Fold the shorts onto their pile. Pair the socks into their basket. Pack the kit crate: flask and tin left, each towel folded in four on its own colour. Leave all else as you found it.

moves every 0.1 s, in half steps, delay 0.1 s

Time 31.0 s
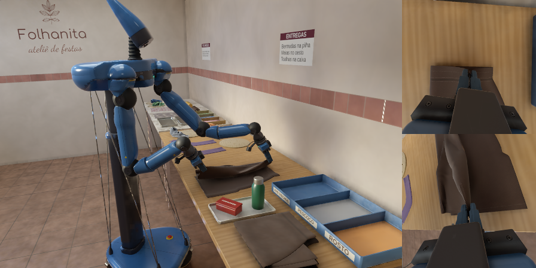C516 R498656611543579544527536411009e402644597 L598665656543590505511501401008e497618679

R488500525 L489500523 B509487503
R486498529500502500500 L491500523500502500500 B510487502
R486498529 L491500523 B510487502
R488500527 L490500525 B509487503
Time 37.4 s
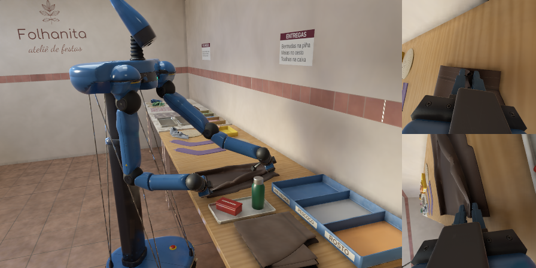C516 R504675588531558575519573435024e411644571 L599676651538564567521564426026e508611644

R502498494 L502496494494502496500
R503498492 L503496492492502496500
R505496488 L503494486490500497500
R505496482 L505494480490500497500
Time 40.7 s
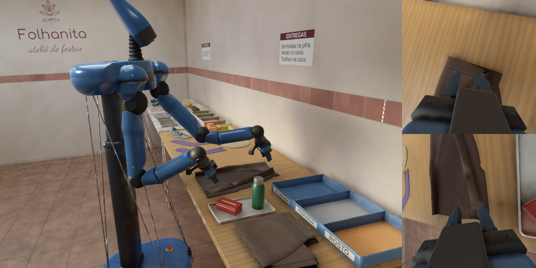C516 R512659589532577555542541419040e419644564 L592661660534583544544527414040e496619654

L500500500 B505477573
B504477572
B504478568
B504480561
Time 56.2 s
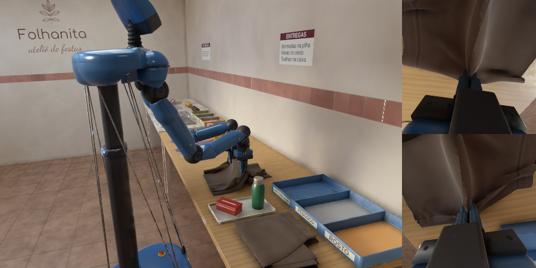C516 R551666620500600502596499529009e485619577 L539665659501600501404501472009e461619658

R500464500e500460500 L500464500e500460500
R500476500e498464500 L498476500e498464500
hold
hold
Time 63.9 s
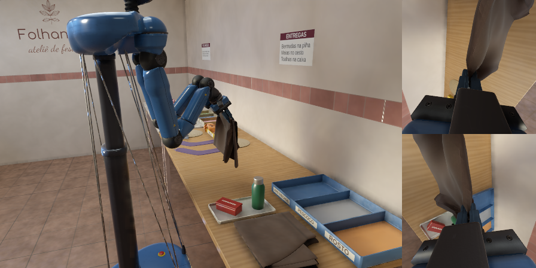C516 R535591616553583517579445525009e462597567 L524591655553584515420555477008e436596655

B497497500
B491491500
B484484500
B477477499
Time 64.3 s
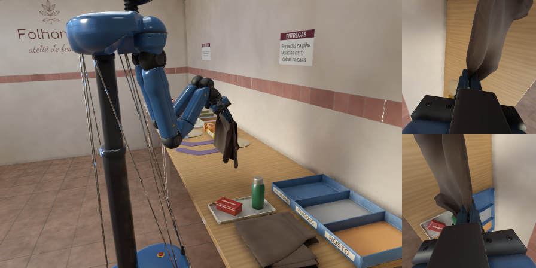C516 R534592614553583516580445525009e461597565 L523591653553584515419555477008e435596653

R493494488502500498500 B472471499
B469469499
R496498494 B469469499
B471471499
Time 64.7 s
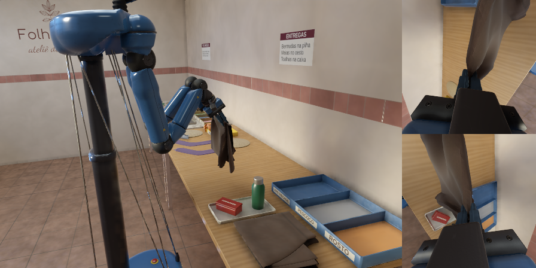C516 R524591593553583517579444524009e451597545 L512591632553583515420555478008e426596633

B476475499
L504502506500500500500 B482482499
B489489499
hold
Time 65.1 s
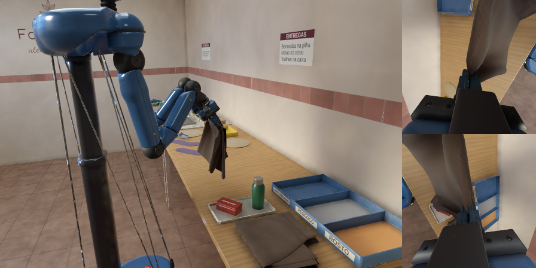C516 R518591583553583517579444524009e446597535 L507591622553583516420555478008e421596624

B500496500
B501490500
B500483500
B499477500
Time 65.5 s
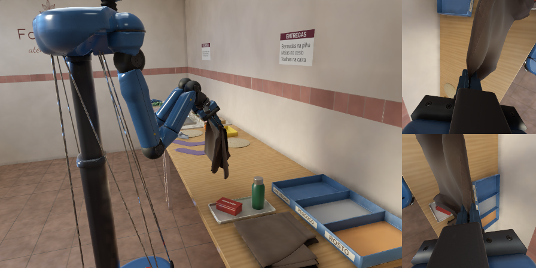C516 R520592582553583516579444524009e446597532 L508591621553584515420555477008e421596621

B499471500
B500465500
B500461500
B500457500
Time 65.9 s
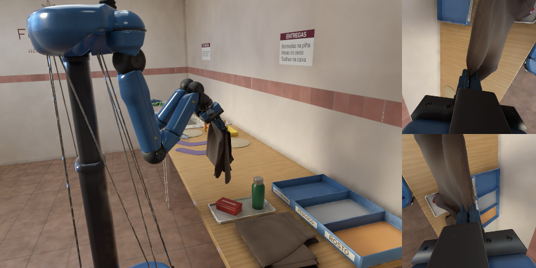C516 R523591567553583517579444524009e449597520 L512591606553583515420555478008e424596609

B500453500
B499449500
B499446499
B499444499
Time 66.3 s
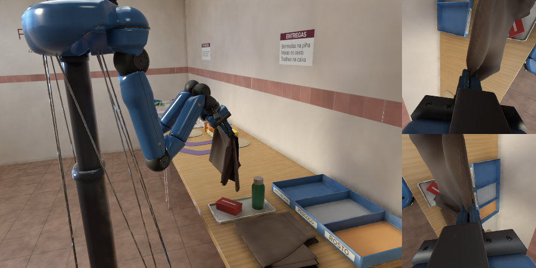C516 R530592547553583516580444524009e455597501 L518591586553584515419555478008e430596589

B500443500
B500442500
B500442500
B499443500
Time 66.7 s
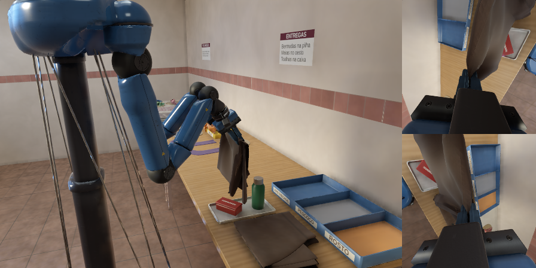C516 R537591521553583517580444524009e462597476 L525591560553583515419555478008e437596565

B499444499
B499446499
B500448500
B500452500
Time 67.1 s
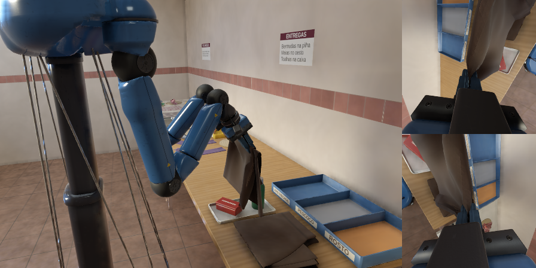C516 R544591497553583516580444524009e469597452 L532591537553584515419555478008e444596540

B500456500
B499461500
B499465500
B500470500
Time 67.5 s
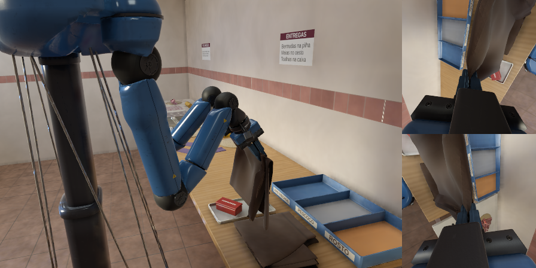C516 R549592479553583517580444524009e475597433 L538591518553584515419555478008e450596521

B500476500
B500483499
B500489499
hold
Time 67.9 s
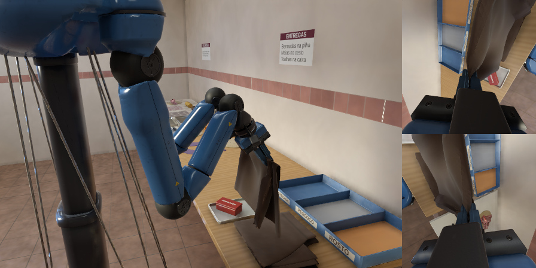C516 R552592469553583517580444523009e478597421 L541591508553583515419555478008e453596510

hold
hold
hold
hold
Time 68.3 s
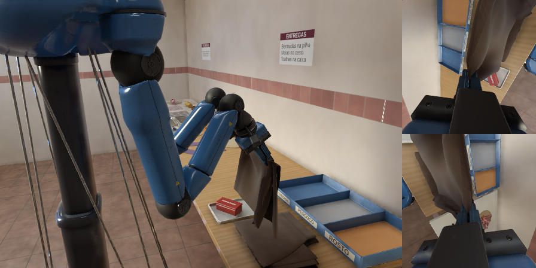C516 R552591470553583516580444524009e478597421 L541591509553584515419555478008e453596510

hold
hold
hold
hold
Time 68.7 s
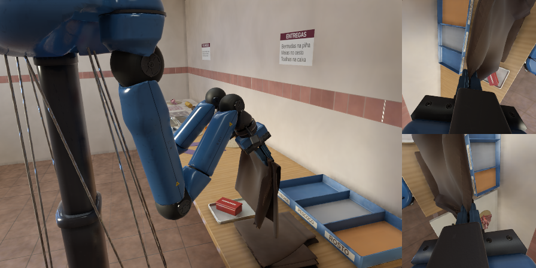C516 R552592469553583516580444524009e478597421 L541591508553584515419555478008e453596510

hold
hold
hold
hold
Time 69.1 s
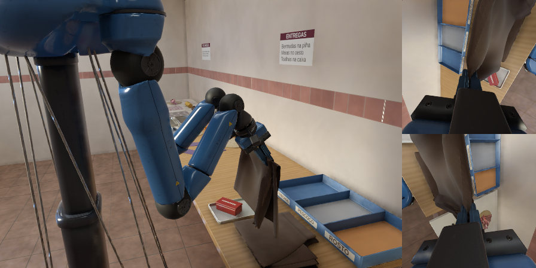C516 R552591470553583516580444524009e478597421 L541591509553584515419555478008e453596510

hold
hold
hold
hold
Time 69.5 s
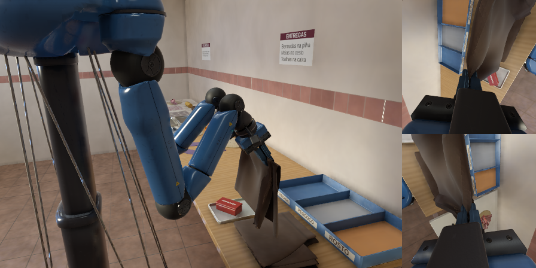C516 R552592470553583516580444524009e478597421 L541591509553584515419555478008e453596510

hold
hold
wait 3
R518500507500500502500 L518500505500500502500
R537504512498500506500 L537504510498500506500
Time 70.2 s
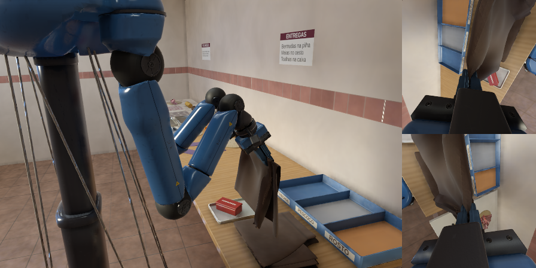C516 R552592470553583516580444524009e478597421 L541591509553584515419555478008e453596510

R551506517497500508500 L549508513497500508500
R559506520497500510500 L559510516497500510500
R565508520497500512500 L565508522497500510500
R571510521497500512500 L568508526497500510500
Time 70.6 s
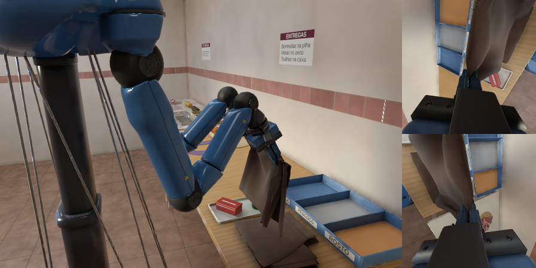C516 R562593473548587515583450525009e487594427 L551593512547587514416549477008e464593510

R573512519497498512500 L571512523497498512500
R573514517495498512500 L569514518497498512500
R571514517495500510500 L567514516495500512500
R567516518497500510500 L563514516495500510500
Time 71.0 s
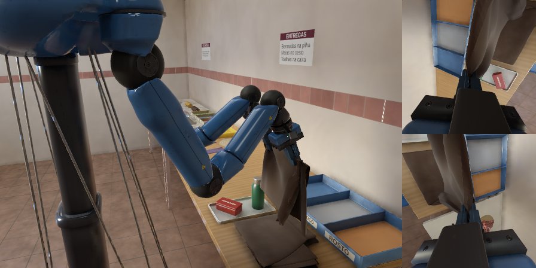C516 R578596477539591512587459527009e502587434 L567596517539591512412541475008e479587512

R557516518497500510500 L553512515497500510500
R545516515497500510500 L543512515497500510500
R537516512497500510500 L537514512497500508500
R533518510497500508500 L531516510497500508500
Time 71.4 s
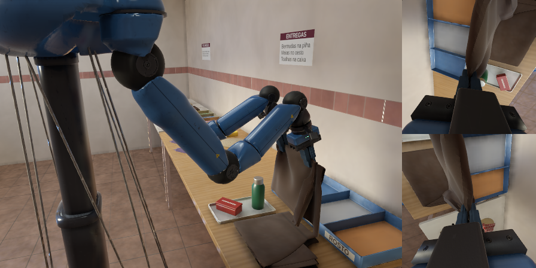C516 R591600481531595510591468527009e513579439 L579599520531595509409532474008e491579514

R529518510497500508500 L532516508497500508500
R527520510497500508500 L532518508497500508500
R529520510497500508500 L530520508497500508500
R530520508497500508500 L528522508497500508500
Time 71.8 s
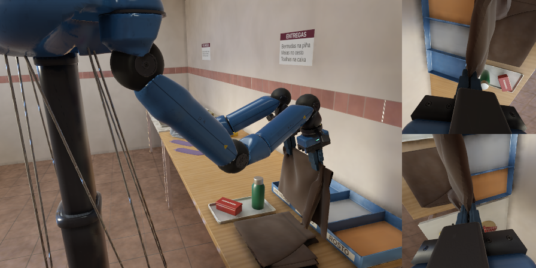C516 R599605484524597508593474528009e520573441 L587603522524597507407526474008e498572515

R528520508497500508500 L526522508497500508500
R524520506497500508500 L520520507497500508500
R520518505498500506500 L516518507498500506500
R514518505500500504500 L514518507500500504500
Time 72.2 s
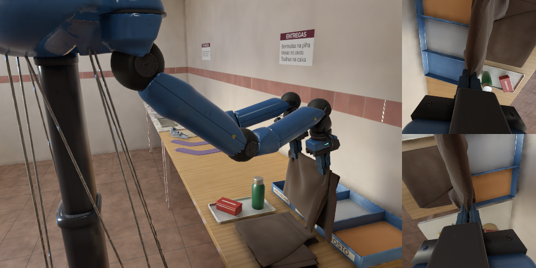C516 R605610485518598506594481528009e526565444 L593609524518598505405519473008e505565517

R508514504500500504500 L510514505500500504500
R504510502 L506510502
R502504500 L502504502498500502500
hold
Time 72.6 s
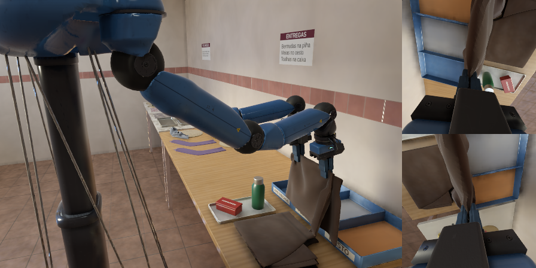C516 R608614486515599505595484529009e530561445 L595613525515599505405516473008e508560518

L498496500500500500500
R498498500498500502500
hold
hold
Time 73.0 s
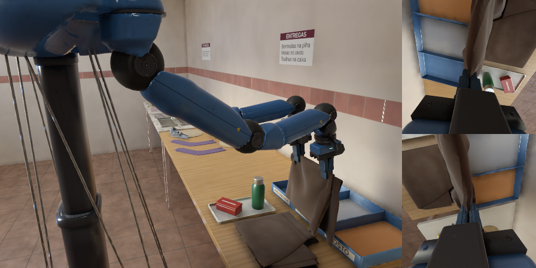C516 R608614486514599505595485529009e530560445 L595613525515599504405515473008e508560518

hold
hold
hold
hold
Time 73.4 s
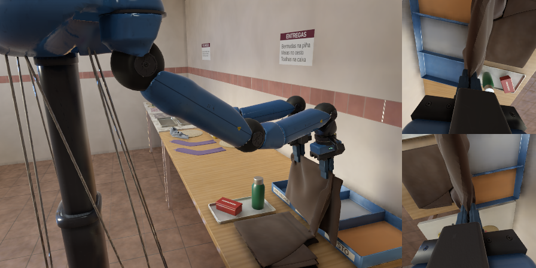C516 R608614487514599505595485529009e530560446 L595613525515599504405515473008e508560518

hold
hold
hold
hold
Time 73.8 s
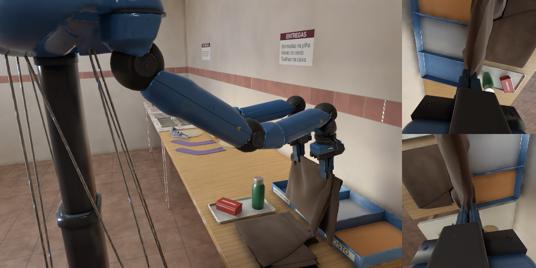C516 R608614486514599505595485529009e530560446 L595613525515599504405515473008e508560518

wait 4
R498504498 L498504498
R498512498 L500510498
R498520500 L500518500
R498522502 L500520502
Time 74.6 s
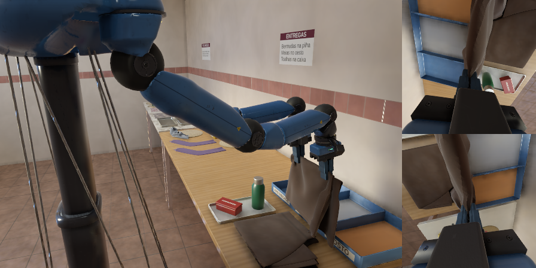C516 R607616486514599505595485529009e530560445 L595614525514599504405515473008e508560518

R498524500 L498524500
R498524500 L498526498
R498524498 L498526498
R496522498 L498524498
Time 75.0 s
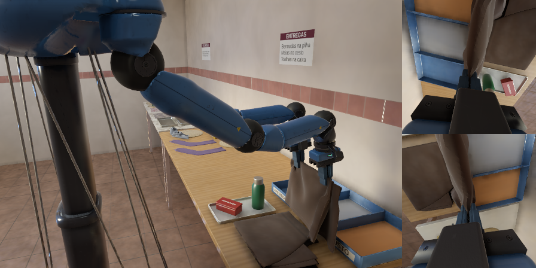C516 R607621486514599505595485529009e530560445 L595620525514599504405515473008e508560518

R494522496500500498500 L494520496500500498500
R488522495502500496500 L486518495502500496500
R478520493503500492500 L476518492503500492500
R469520490503500490500 L469516490503500490500
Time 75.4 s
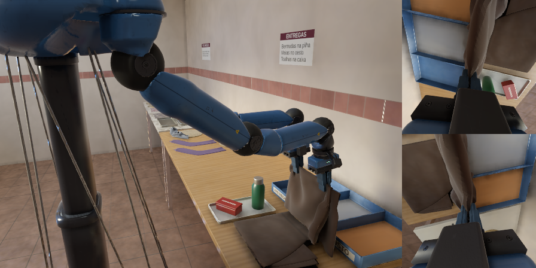C516 R606627486516599506594483528009e526566443 L594625524517598505405517473008e504566517

R461518487503500488500 L461518489503500488500
R457516485503500486500 L459520489503500486500
R457520485505500486500 L457524487505500486500
R459522487505500486500 L459524487505500486500
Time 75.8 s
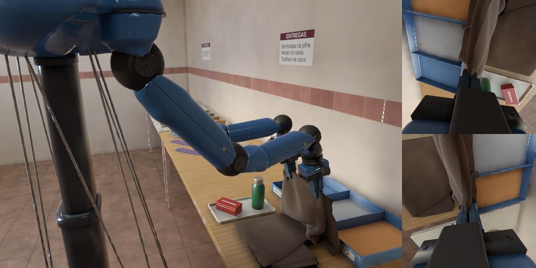C516 R598631483524597508593474528009e516577439 L586629522525597507407526474008e493577515

R460522491503500486500 L461524489505500486500
R460522491503500484500 L461522489505500486500
R459522489505500482500 L463524488505500484500
R457524485505500482500 L463524486505500482500
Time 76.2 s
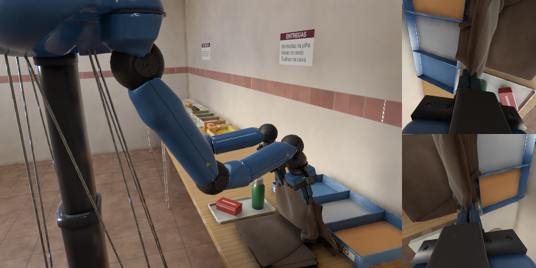C516 R588637481536592511588462527009e498589431 L576636519536593511411538475008e475589513

R459524485505500482500 L461524487505500480500
R459526489505500480500 L457526489505500480500
R461526489505500480500 L457526489505500480500
R461526489505500480500 L459526487505500480500
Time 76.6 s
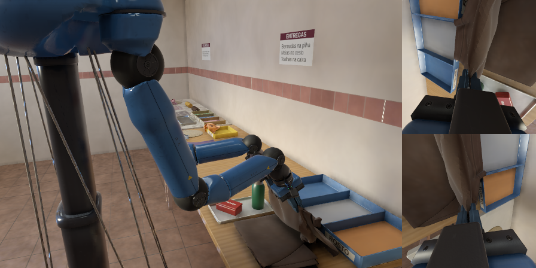C516 R581642478547587514583450525009e487594425 L569641517547587514416549476008e463594512

R461526489505500482500 L461526487505500482500
R461528489505498484500 L463528490505500482500
R465528490505498484500 L465528488505500484500
R465530488505500484500 L467528490503500484500
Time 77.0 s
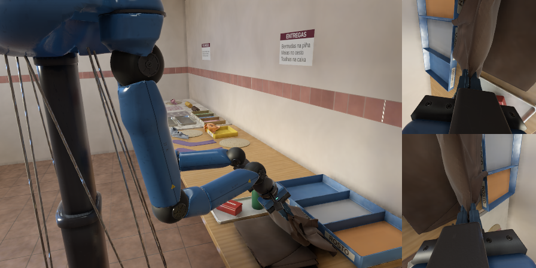C516 R572648476558579518576439524009e475597417 L560647514559579518424561479008e447597512

R467530488505500484500 L469530490503502484500
R469532488505500484500 L468534492505500484500
R471536490505500484500 L469536490505500484500
R473538490505500484500 L469538490505500484500
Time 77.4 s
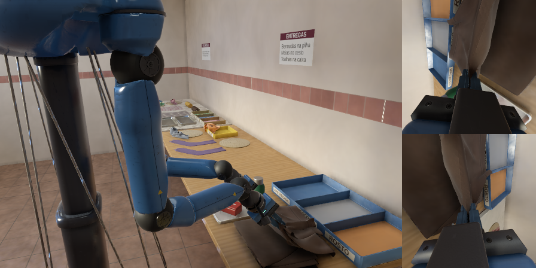C516 R565655473567571521568430521009e466598410 L553654512568571520432571481008e437598513

R472534492505500484500 L473536490505500486500
R472532494503500486500 L474534492503500486500
R476528496503500488500 L476532492503500488500
R480526497505500490500 L480528495503500490500
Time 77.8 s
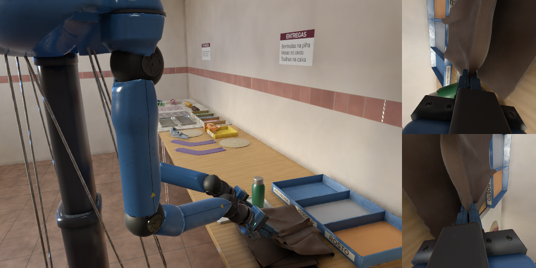C516 R558663472576561523558421519009e461598405 L546663510576562523441579483008e430598514

R484522497503500492500 L484522497503500492500
R488518495500500494500 L486516499502500494500
R494510498 L492508499
L498502500500502498500
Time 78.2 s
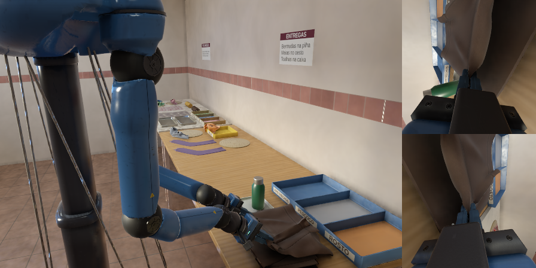C516 R555668471579557524554418517009e460598405 L543668509579557524445582485008e429598515

hold
L498500500
hold
R498500498
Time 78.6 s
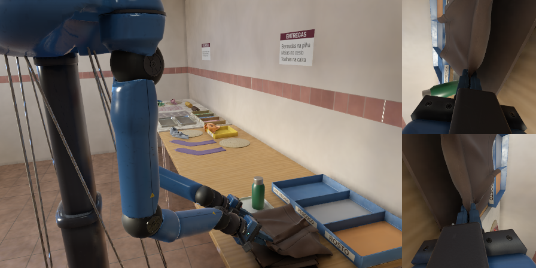C516 R555668471579557524554418517009e460598405 L543668509579557523445582485008e429598515

R494502498 L494498498
R490502497 L488500497
R486502495 L484502497
R484502493 L484502495
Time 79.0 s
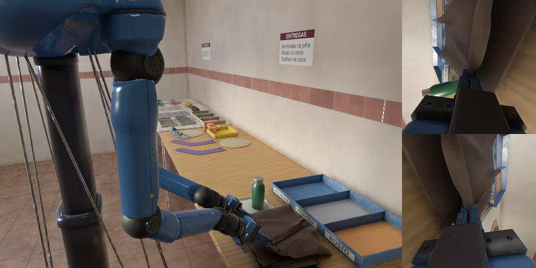C516 R554669471579557524554418517009e460598404 L542668509579557523445582485008e428598515

R484500495 L486502495
R488500497502500498504 L488500497500500500515
L492500497
R496500498500500500509 L496500498500500500510
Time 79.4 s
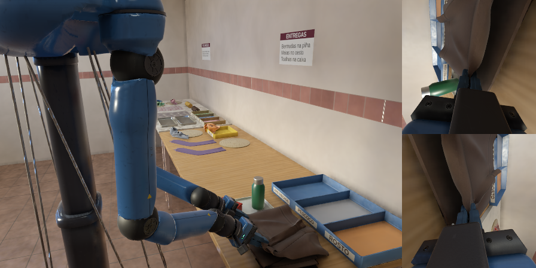C516 R551669470579556524554417517009e458598402 L539669508579557523445582485008e426598516

L498498500
hold
hold
hold
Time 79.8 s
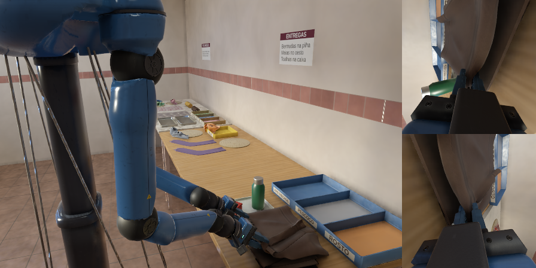C516 R551669469579556524554417517018e458598402 L538669508579557523445582485018e425598516

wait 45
R500498500500500500509 L500500500500500500509
R498498500 L500498500
hold
hold
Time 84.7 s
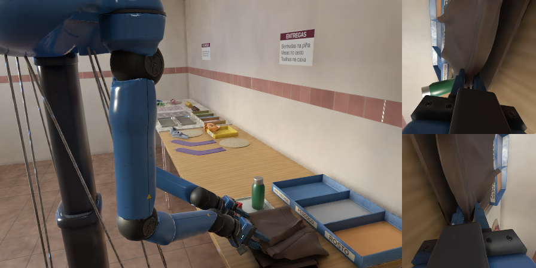C516 R551669469579556524554417517027e458598402 L538668508579557523445582485027e425598516

R500498500500500500509 L498500500500500500509
L498498500
R498498500 L498496500
R492498497 L492496497
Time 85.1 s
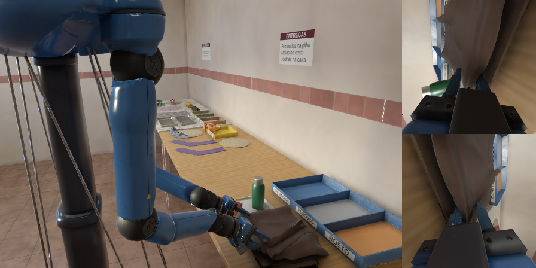C516 R551669469579556524554417517036e458598401 L538668508579557523445582485036e425598516

R484494497 L484496495
R476492494500500502500 L476494492500500502500
R472492492500500504503 L473490490500500502503
R469490490498500504500 L471488490500500504500
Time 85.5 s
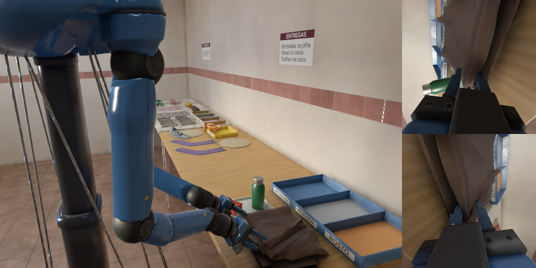C516 R547668468578557524555418517036e456597399 L534667507579557523445582485036e422597517

R468488492498500504504 L468488492498500504504
R474488494500500504500 L474486494498500504500
R482486495500500504506 L480486497498500506500
R488482493497500508500 L488484497497500508500
